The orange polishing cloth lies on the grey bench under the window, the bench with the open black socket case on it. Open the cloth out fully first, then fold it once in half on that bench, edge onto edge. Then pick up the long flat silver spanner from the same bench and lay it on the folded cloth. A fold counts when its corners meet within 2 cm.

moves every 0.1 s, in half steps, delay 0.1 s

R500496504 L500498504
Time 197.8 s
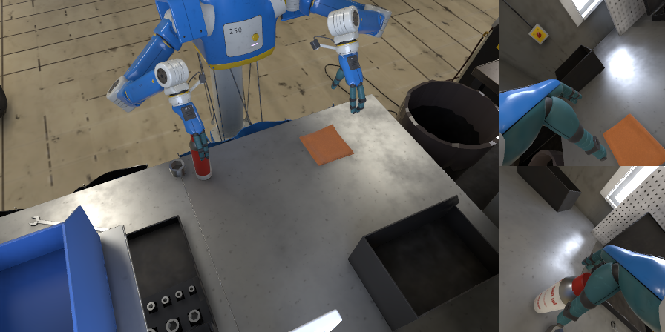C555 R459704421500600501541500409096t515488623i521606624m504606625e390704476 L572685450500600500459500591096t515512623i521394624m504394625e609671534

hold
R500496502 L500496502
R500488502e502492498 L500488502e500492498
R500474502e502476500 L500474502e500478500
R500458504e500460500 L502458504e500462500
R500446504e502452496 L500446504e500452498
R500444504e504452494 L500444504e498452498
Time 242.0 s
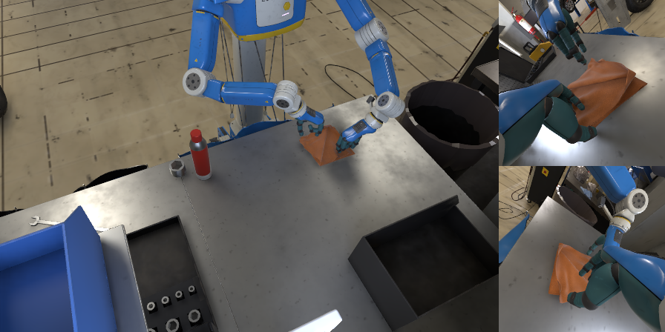C555 R553737458500600500599500490026t515519624i515575626m507544574e454702488 L588748449498600499592503539026t515482624i515425625m507457574e613688537

R494498504498538500500i500499500 L498496502502500498500
R494498504500538500500t500501501 L500494502502500496500t500499500
R492498504500540500500 L498492502502500494500i501500500
R494498502500540500500i500499499 L498490502502500494500i500501500
R494498504500540500500 L498490502502500494500i500502500
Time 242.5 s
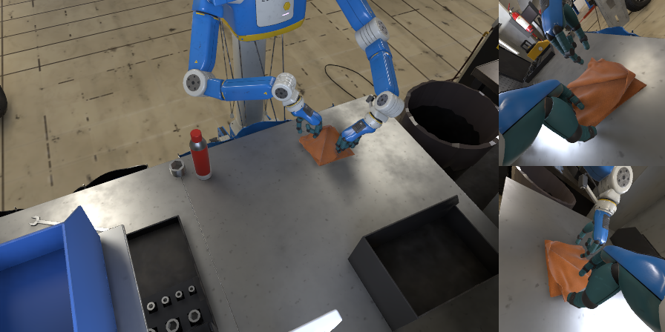C555 R552737458500600500590500456025t515519625i515575626m507544574e453707494 L588748449501600500592499539026t515481624i515423625m507457574e613687536

R494498504500540500500 Li500502500
R494500504500538500500 L500494502i500502500
R494498502498536500500
R496498502498522500500
hold
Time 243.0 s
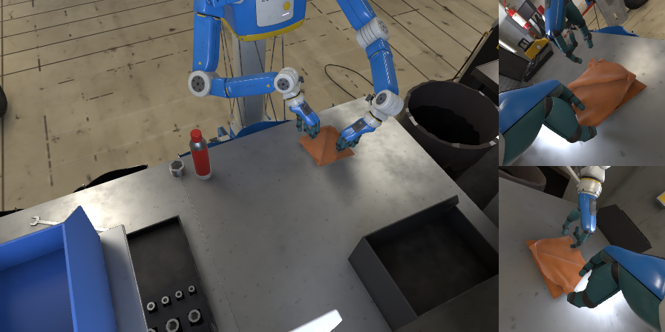C555 R550737459500600500569500428024t515519625i515574625m507544574e456712500 L588747449503600501592497539024t515481624i515426625m507457574e613687536

R500498502500502500500
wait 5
R500498502
hold
hold
hold
L514494505502500498500
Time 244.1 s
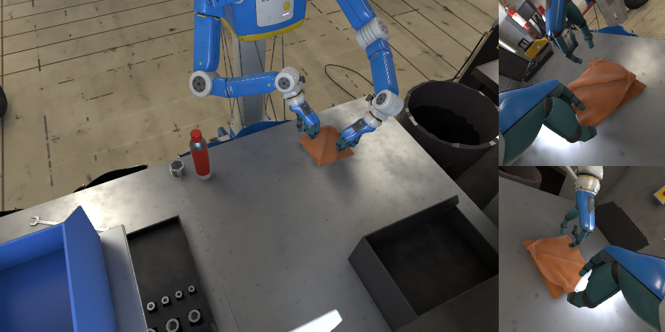C555 R551737459500600500568500427024t515519625i515574625m507544574e457713501 L588747449503600501592497539024t515481624i515426625m507457574e613687536

L527492508
L528496506
L518504503
L508506502
L502506502
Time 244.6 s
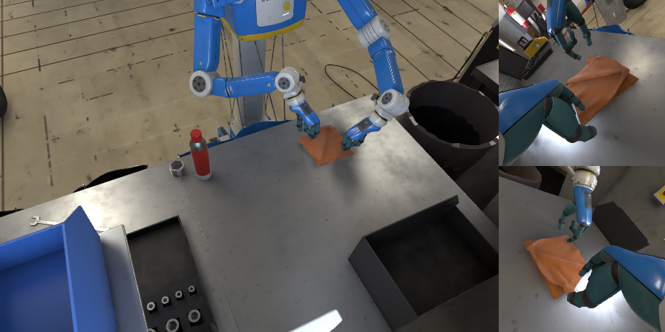C555 R551737459500600500568500427024t515519625i515574625m507544574e457713501 L594747450504600502592496539024t515481624i515426625m507457574e615686536

hold
hold
L498496502
R500498502 L492490502
L480490499
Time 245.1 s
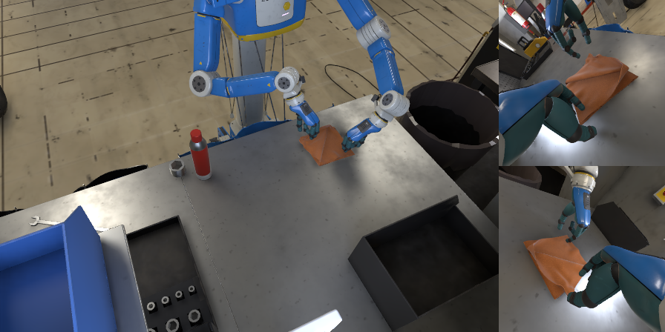C555 R551737459500600500568500427024t515519625i515574625m507544574e457713501 L594748450503600502592496539024t515481624i515426625m507457574e614686536

L468492498
L470498498
L480502499
L490504501
L496504500
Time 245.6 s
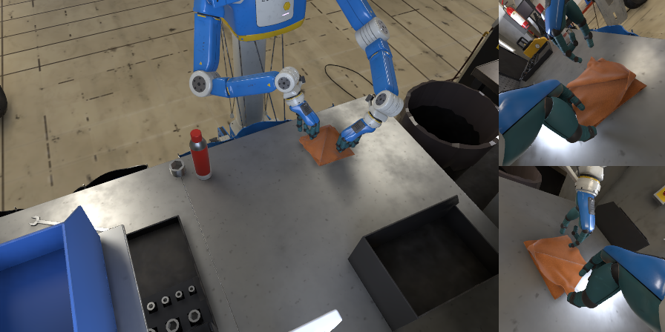C555 R551737459500600500568500427024t515519625i515574625m507544574e457713501 L588747449504600502592496539024t515481624i515426625m507457574e613687535

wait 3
L500500502
Li500499500
hold
hold
L498500502500500498500t500495500i500504500
L496500500
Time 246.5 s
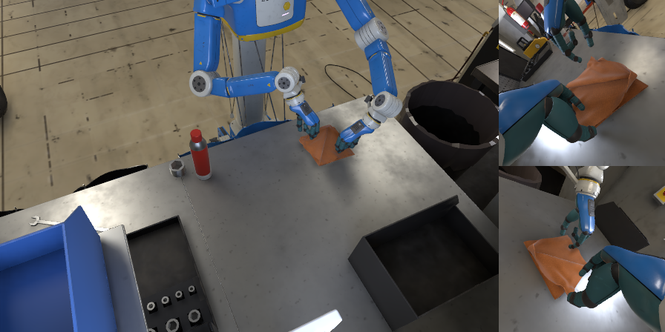C555 R551737459500600500568500427024t515519625i515574625m507544574e457713501 L588748449503600502592496539024t515481624i515426625m507457574e612687535

L494500500i500504500
L494500500502498498500t500496499i500504499m500500499
L494500500t500489498i501511498m500500497
L494498498502500496500t501483496i502516496
L494498500t501485496i502515496m500500497
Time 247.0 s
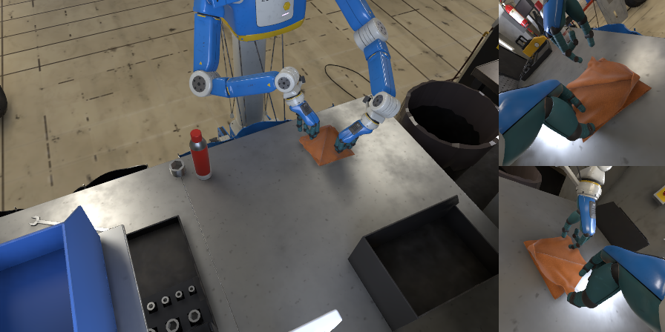C555 R551737459500600500568500427024t515519625i515574625m507544574e457713501 L586748448505600503592495540013t515473624i515433624m507457573e611687534

R500496502 L496496500t501492498i501507498m500500497
Lt500500501i500499501m500500497
Lt499503502i499496502m500500497
Lt499504502i499496502m500500497
Li499497502m500500497
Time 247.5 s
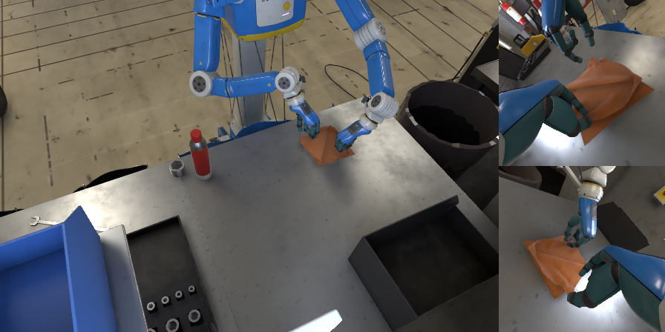C555 R551737459500600500568500427024t515519625i515574625m507544574e457713501 L586748448506600503592493539000t516462622i517443623m507457568e611686534

Lt500512502i499489502m499500506
hold
Lt500509501i499490501
Li499493501
Li499495501m500500501
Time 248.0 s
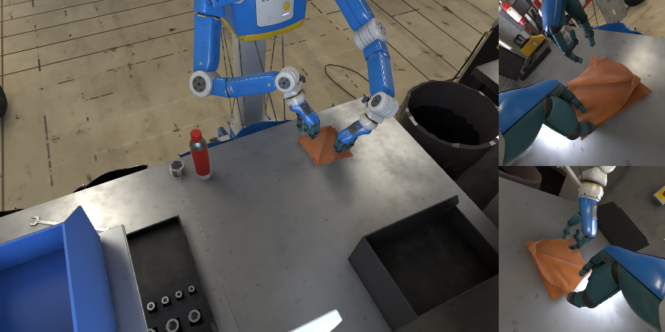C555 R551737459500600500568500427024t515519625i515574625m507544574e457713501 L586748448506600503592493539014t515474625i516433625m506457573e611686533

hold
Li499497500
L498500502
hold
hold
Li500499500
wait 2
R502508506502510502500
R505518510504518504500 Li500500501
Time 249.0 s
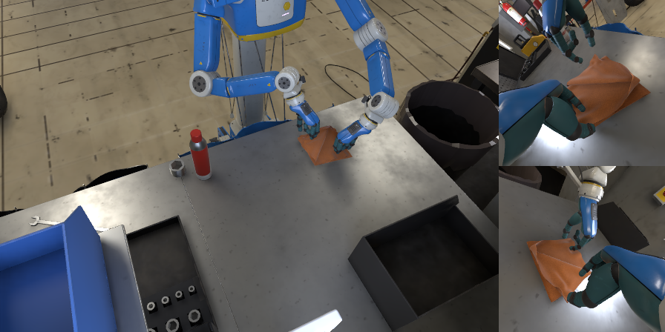C555 R551737459500600500568500427024t515519625i515574625m507544574e457713501 L586748448506600503592494539017t515476624i515430625m506457574e611686533

R505514510502514502500
hold
hold
hold
L498498502
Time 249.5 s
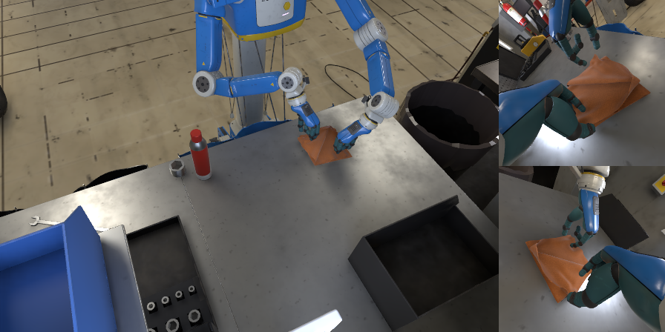C555 R552740460499600501561502421024t515519625i515574625m507544574e460715503 L586748448506600503592494539017t515476624i515430626m506457574e611686533

Li500501500
L500498502
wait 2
R500512502502512502500 Li500500499
R500526502504522504500
R500530502504522504500 Li500500499
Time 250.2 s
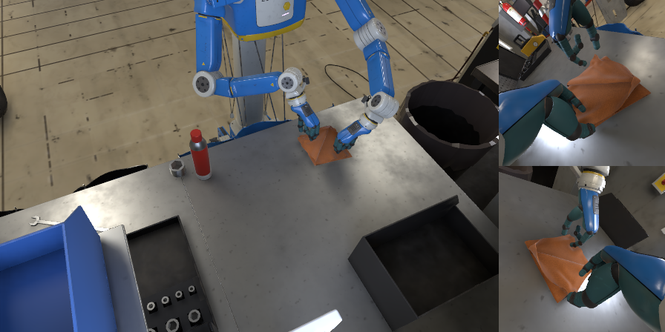C555 R551741460499600502559503419024t515519625i515574625m507544574e461715503 L585748448506600503592493539017t515476624i515431626m506457574e611686533

R498526502502516502500
R500518502
R498510502500504500500
R498504500 Li500500501
R500500502500500500500
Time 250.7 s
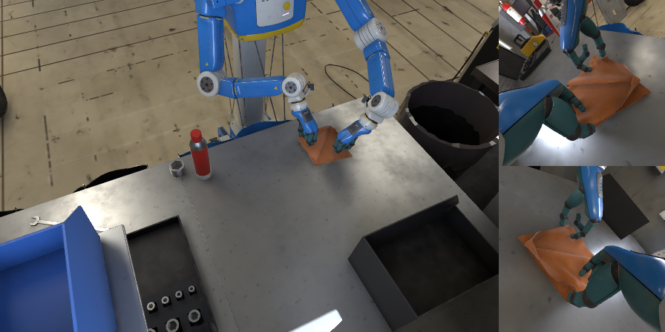C555 R551747460497600505549505413024t515519625i515574625m507544574e463717506 L585748448506600503592493539017t515476624i515431625m506457574e611686533

hold
R500498502 Li499500500
hold
Ri500501501
hold
Rt500506500i500496501
R500498498i500494500
R500500496t500506500i500493500
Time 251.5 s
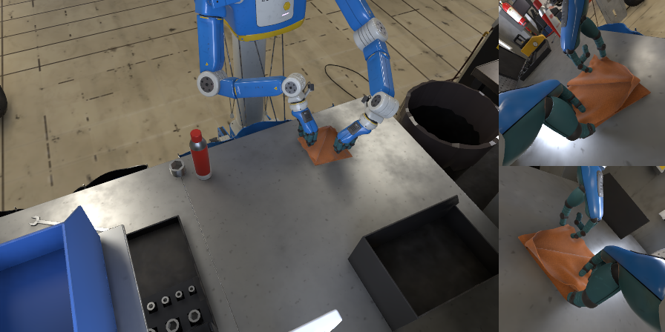C555 R551748460497600505549505413023t515520625i515574626m507544574e463717506 L585748448506600503592493539016t515476624i515431625m506457574e611686533

R502500496t500506499i500492499
R502500496t500505500i500493500
R502500496t500505500i500493500
R502498496t500504500i500494500
R502500496t500505500i501493500 Li500501500
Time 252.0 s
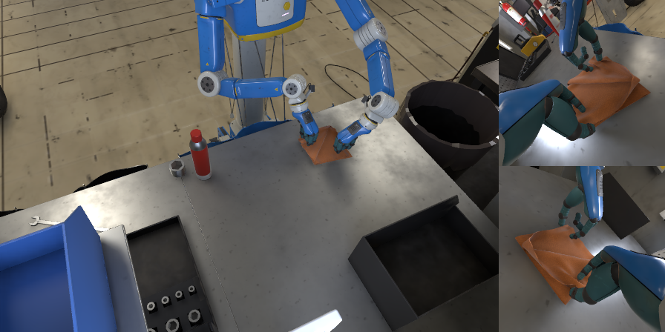C555 R552748459497600505549505413010t515529625i515564626m507544574e464717506 L585748448506600503592493539016t515476624i515431625m506457574e611686533

R502500496t500505500i501493500
R502500496t500505500i501493500
R502500496t500505500i501492499
R504500496t500506500i501492499
Rt500507499i501492498
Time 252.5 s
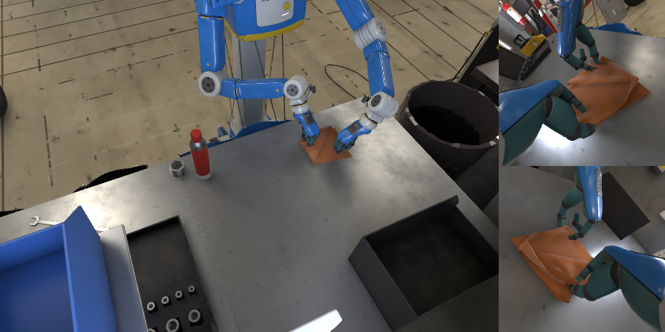C555 R553748457497600505549505413001t515534625i516555626m507544574e465716505 L585748448506600503592493539016t515476624i515431625m506457574e611686533

R502498496t500507499 Li501500500
R502498496t500505498i500497499
R502498496t501513496i502490497m500500499
R502500498t502521493i503482493m500500497
Rt502526490i504478490 Li499500500
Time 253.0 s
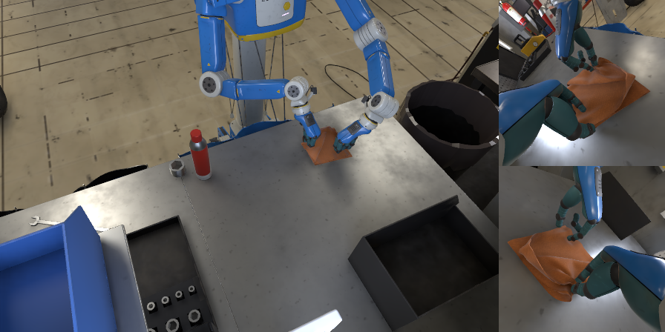C555 R554748456497600505549506413000t515535625i517551626m507544574e466716504 L585748448506600503592493539016t515476624i516431625m506457574e611686533

R500498502t502527490i503478490m500500497
Ri503477489m500500497
Rm500500497
Rm500500497
Ri504477489m500500497
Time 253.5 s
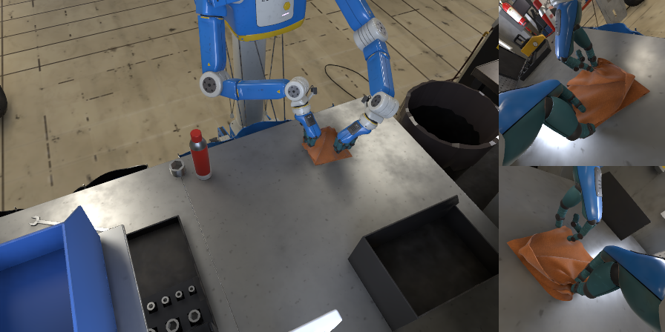C555 R554748456497600505549506413000t515537625i517551626m507544569e466716504 L585748448506600503592493539016t515476624i515431625m506457574e611686533

Rm500500497 Li500499500
Rm500500497
Rm500500497
Rm500501498
R500496500m500501498
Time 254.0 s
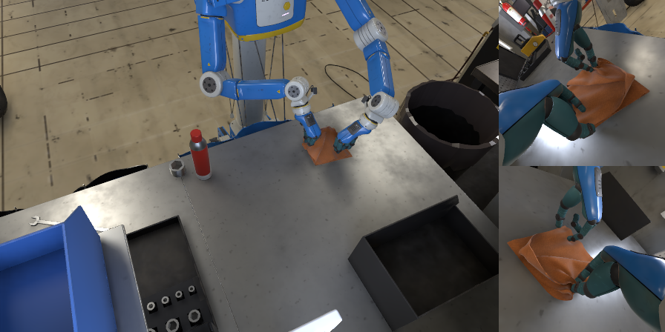C555 R554748456497600505549506413000t515537625i517552626m507544564e466716504 L586748448506600503592493539016t515476624i515431625m506457574e611686533

R502492500
R504486500498500498500 Li499500500
R504480500496500498500
R506474498496500498500
R508468498496500498500
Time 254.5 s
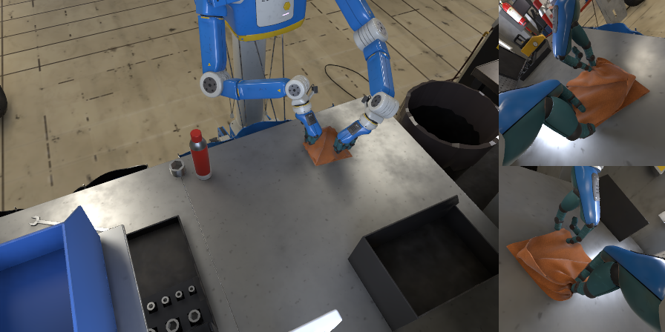C555 R555746456498600504549504413000t515537625i517552626m507545563e467715504 L585748448506600503592493539016t515476624i515431625m506457574e611686533

R508468498496500496500
R506470500496500496500
R504480500496500498500
hold
hold
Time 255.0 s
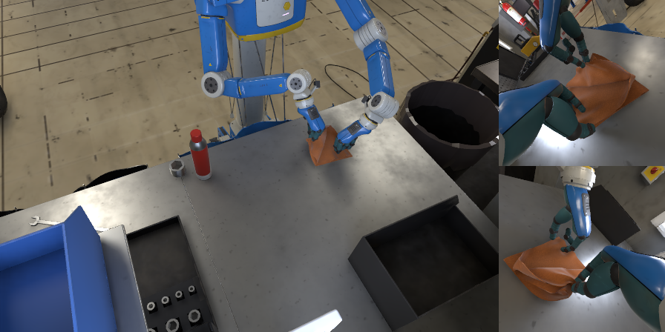C555 R556739455500600500549500413000t515537625i517552626m507545563e468715502 L585748448506600503592493539016t515476624i515431625m506457574e611686533

hold
Li501500500
hold
hold
hold
hold
Li499500500
hold
hold
hold
Li500499500
hold
hold
hold
hold
hold
Li499500500
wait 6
Li500500501
hold
hold
hold
hold
hold
Li500499499
hold
hold
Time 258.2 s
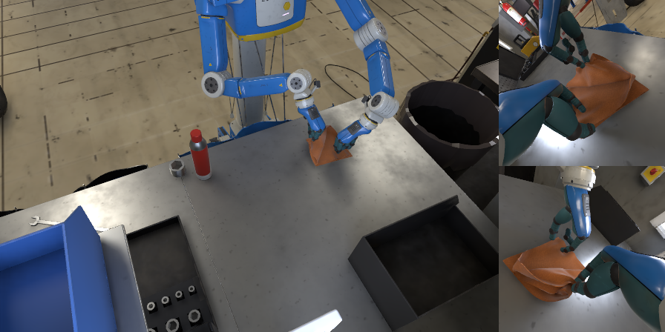C555 R557739455500600500549500413000t515537625i517552626m507545563e468715502 L586748448506600503592493539016t515476624i515431626m506457574e611686533

Li500499500
hold
hold
hold
hold
hold
hold
hold
Li500500501
hold
hold
hold
Li500500499
hold
hold
hold
hold
Li499500500
hold
hold
hold
hold
Li500500501
hold
hold
Li500499500
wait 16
Li500499499
hold
hold
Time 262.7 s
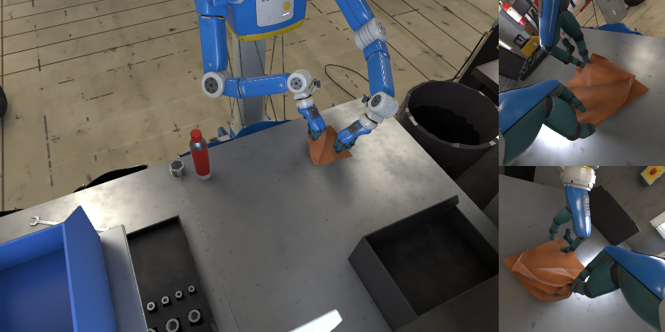C555 R557739455500600500549500413000t515537625i517552626m507545563e468715502 L586748448506600503592493539016t515476624i515431625m506457574e611686533

hold
Li499500501
hold
hold
hold
hold
hold
Li500501500
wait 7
Li501500500
hold
hold
hold
hold
Li499500500
hold
hold
R492498504t502521493i503481492
R483502509t501517494i502484494 L500500502
R469506512t501514495i502487495 L498502502
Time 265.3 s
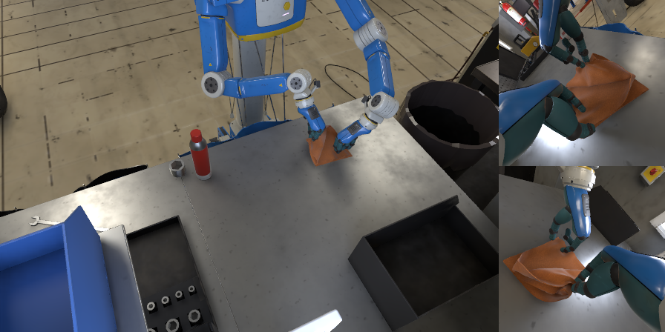C555 R556739455500600500549500413000t515537625i517552626m507545563e468715502 L586748448506600503592493539016t515476624i515431625m506457574e611686533

R459508514t501512496i502489496 L498504502
R457510517t501511497i502490497
R461510516t501510497i502491497m500500501
R467506512m500500502
R473504510t501509497i501492497m500499503
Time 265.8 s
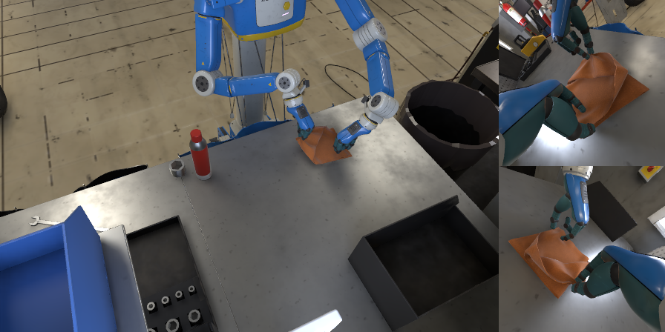C555 R547742458500600500549500413000t515537625i517553626m507545563e458717507 L585748448506600503592494539016t515476624i515432625m506457574e611686533

R477502509t500508498m500499503
R477500509m500499503
R476500507i501492498 Li500498500
R478500507m500500502
R484500505i501492498e484496499
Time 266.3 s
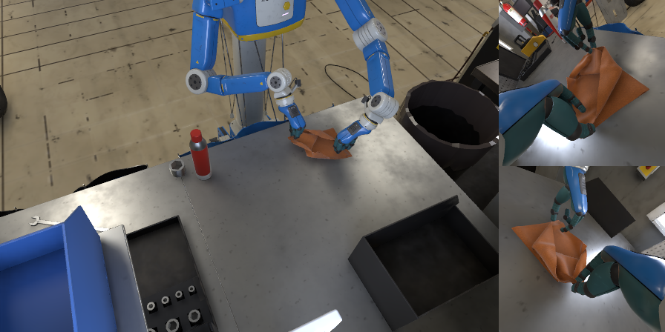C555 R540743461500600500549500413000t515538625i517553626m507544567e452717510 L585748448506600503592494539016t515476624i515432625m506457574e611686533

Li499498500
Rm500500501
R500498502
hold
Li500498501
Rt501508498
hold
R500498500
hold
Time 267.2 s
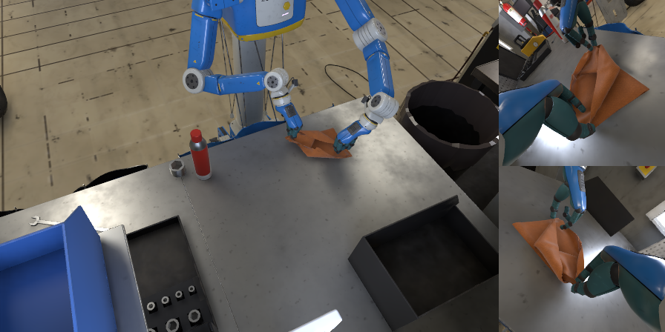C555 R538743461500600500549500413000t515537626i517552626m507544569e449717510 L585748448506600503592494539016t515476625i515432625m506457574e611686533

R500498498
Li499497501
hold
R500498502
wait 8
Li500497500
Rt501510497i501492497m500500501 L500500502t500505500i500491500
Rt501517494i502485494m500500499 L504492504
Rt502524490i504478490m500500498 L508482504i500491500
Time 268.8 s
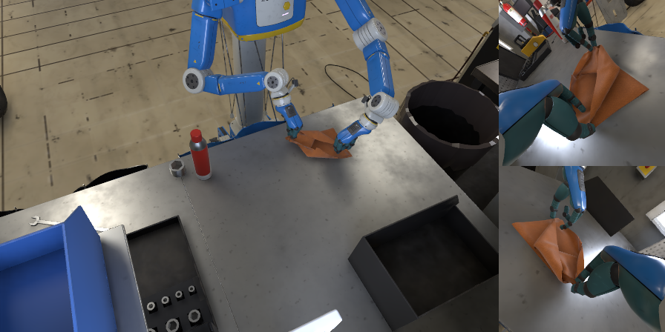C555 R538743461500600500549500413000t515536626i517552626m507544569e450717510 L585748448506600503592494539018t515476625i515430625m506457574e611686533

Rt503528489i505476489m500500497 L520480503
Rm500500497 L528484502i500502500
Rm500500497 L528498500i500504500
L522508499
Rm500501498 L512514501
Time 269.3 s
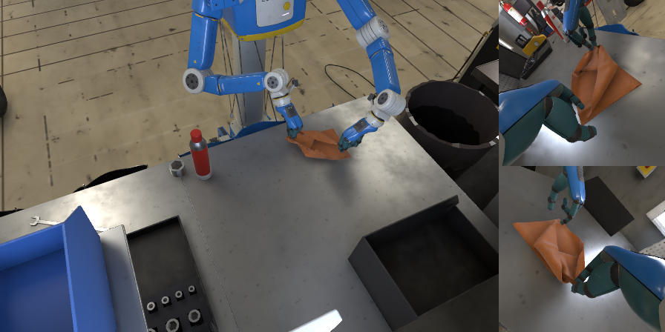C555 R538743461500600500549500413000t515537625i517551626m507544565e449717510 L591745448506600503592493539025t515480624i515424625m506457574e613685534

L504512502
L500508502
Rm500501499
L502502504
L502498502
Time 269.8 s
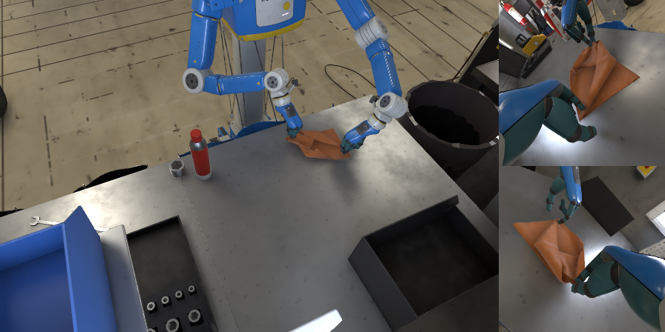C555 R538743461500600500549500413000t515537625i517551626m507545563e449717510 L592748447506600503592494539024t515481624i515426625m506457574e612685533

L498490502
L492484502i500501500
L480484503
L472490504
L474502504
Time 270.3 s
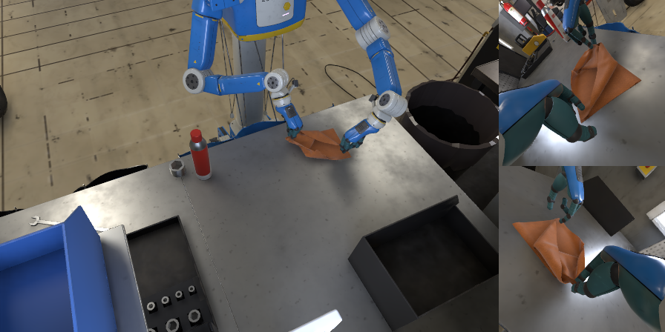C555 R538743461500600500549500413000t515537625i517551626m507546563e449717510 L591746447506600503592493539024t515481625i515426625m506457574e612685533

L482510503
L492510502
L498506502
R500498502 L500504502
hold
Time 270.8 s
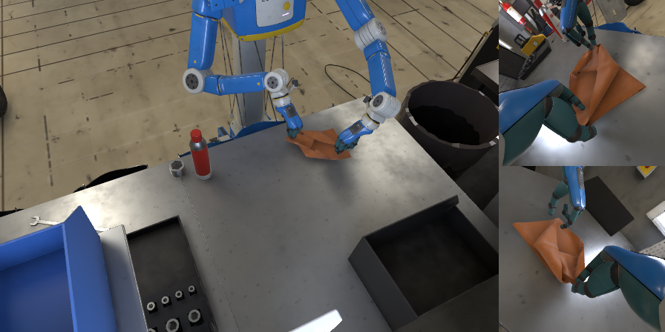C555 R538743461500600500549500413000t515537625i517551626m507546563e449717510 L587748447506600503592493539024t515481625i515426625m506457574e611686533

hold
Li500499500
hold
hold
hold
hold
hold
Li499499501
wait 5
Li500499500
hold
hold
hold
Li499498500
hold
Li499498499
hold
Li500499500
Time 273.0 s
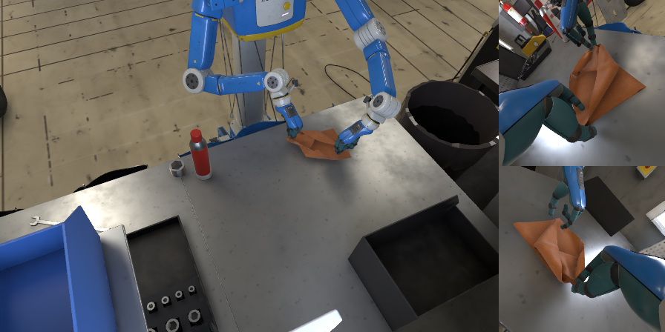C555 R538743461500600500549500413000t515537625i517551626m507546563e450717510 L587748447506600503592494539024t515481625i515426625m506457574e611686533

hold
hold
hold
hold
hold
hold
hold
hold
hold
hold
Li500499501
hold
hold
hold
hold
hold
Li500499500
hold
hold
hold
Li500499500
hold
hold
hold
Li500499500
hold
hold
hold
Li500499500
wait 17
L496500504502500496500t500495500i500504500
L494498502502500494500
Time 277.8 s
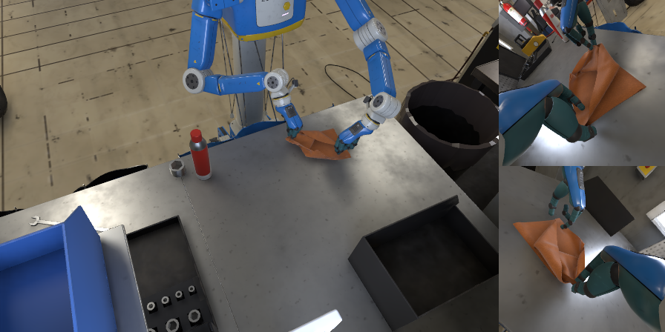C555 R538743461500600500549500413000t514537625i517551626m507546563e450717510 L587748447506600503592494540024t515481625i515426625m506457574e611686533

L494500502502500492500t500495500i500504500
L494500500502500494500t500495500i500504500
L494500500502500494500t500496500i500504500
L494500500504500496500t500495500i500504500
L494500500t500495500i500504500
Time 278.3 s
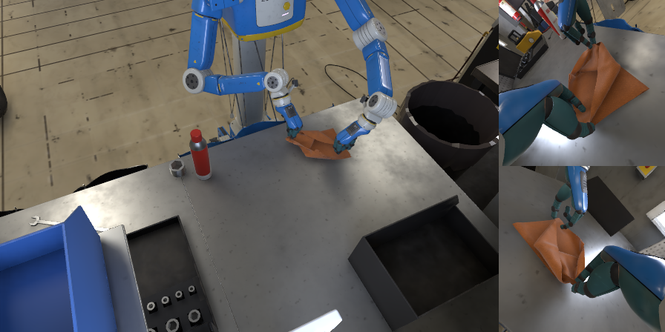C555 R538743461500600500549500413000t514537625i517551626m507546563e450717510 L585748447511599504591488540014t515473625i515432625m506457574e610686532

L494500500502500498500t500495500i500504500
L494500500t500496500
L494498500t500495500i500503501
L494498500t500495500i500503501
L494498500t500495500i500503501
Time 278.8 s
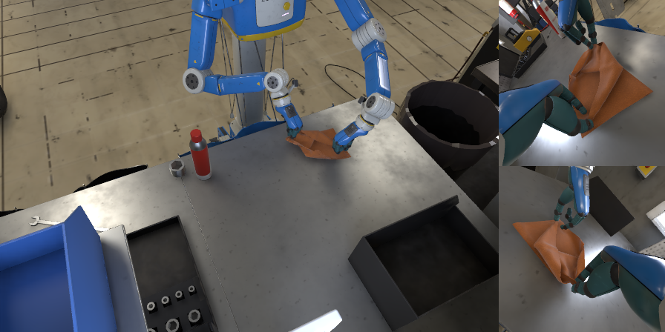C555 R538743461500600500549500413000t514537625i517551626m507546563e450717510 L584748446512599505591487539004t515466625i516438625m506457574e609685531

L494498500t499495500i500505500
L494498500498500500500t500495500i501505500
L494498500498500502500t500495500i501506500
L498496500498500504500t500495500i501505500
L498496502498500506500t500494500i500505500
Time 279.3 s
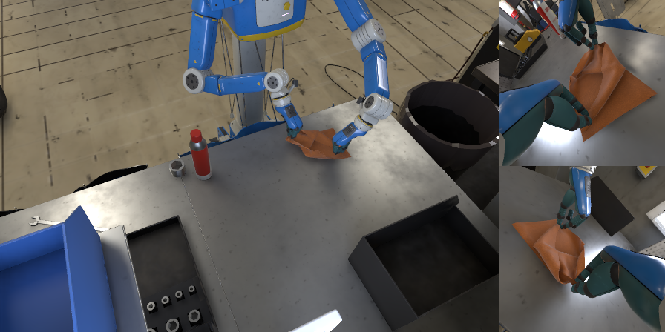C555 R538743461500600500549500413000t514537625i517551626m507546563e450717510 L582748446511599505591488540000t515460625i517445626m506457574e608685531

Li501506499
L500498502498500502500t500494499i501507498
L500496502t501493498i501507498
Lt502483494i503516494m500500497
Lt502476491i504523490
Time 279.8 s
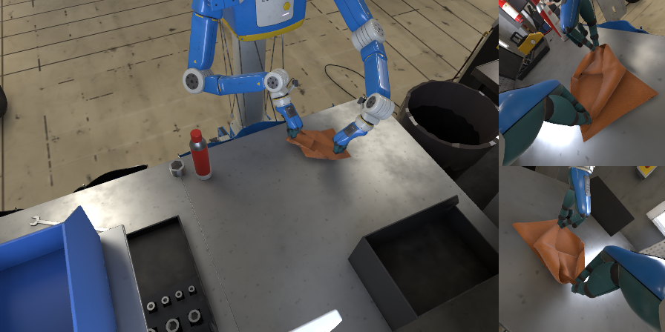C555 R538743461500600500549500413000t514537625i517551626m507546563e449717510 L582747446509600504591491540000t515458626i517447626m506457574e608686531

Lt502475490i503525489m500500497
Lm500500497
Lm500500497
Lt507475490i504523489m500500497
L500494502498502502500t507475490m500500497
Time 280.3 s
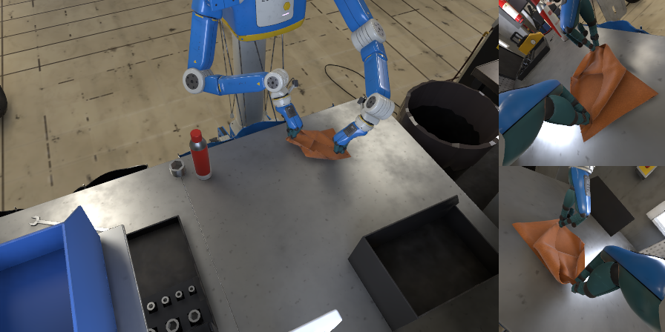C555 R538743461500600500549500413000t514537625i517551626m507546563e449717510 L582747446509600504591491540000t511456625i518450625m506456569e608686531

L500490502498502504500m500500497
L498484504498500506500m501500497
L496478504496500508500m501500497
L494474506496500508500m500500497
L492472508498500506500m500499497
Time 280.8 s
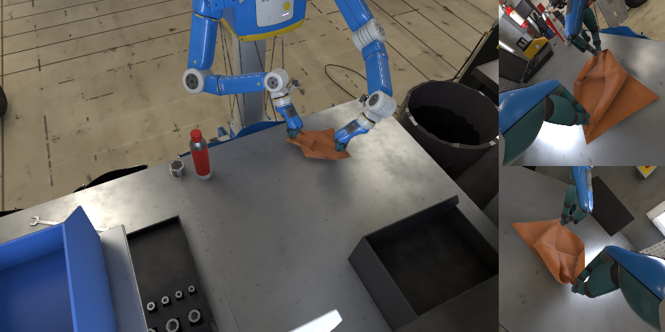C555 R538743461500600500549500413000t514537625i517551626m507546563e449717510 L582744446504600501592496539000t510456625i517451625m507456565e609686532

L491472511498500504500
L493474510498500504500t505500499i500499500m500500501
L494482508498500504500m500501505
L498490504m500501507
Lt503487495i502512495m500499500
